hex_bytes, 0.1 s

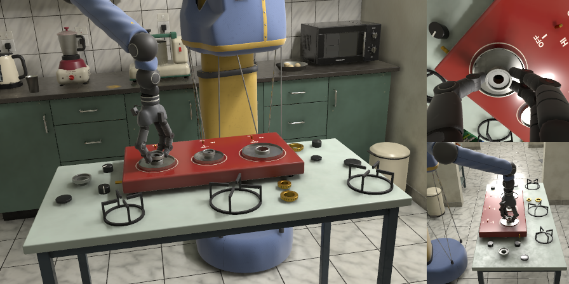R -221 535 1365, -1 100 0, 58 0 81, 44, tips 0 -34 177, 15 31 177, -15 33 177. Base. Camera 632, -2 34 94, 100 5 0

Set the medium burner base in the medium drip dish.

807806816800800800CFF800800800800800800800800800800800800
